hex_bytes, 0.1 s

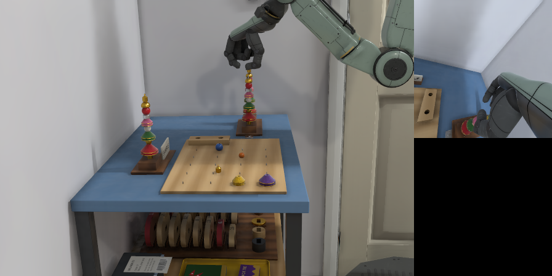R 97 196 1327, -5 100 6, -71 -8 70, 10, tips 22 36 129, 24 77 130, 8 52 89, -13 49 79. Base. Camera 1155, -1 29 96, 100 4 0

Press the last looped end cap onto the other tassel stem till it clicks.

8E577486B8037FF7F8EA480080080080380280C800800800800800800800800800
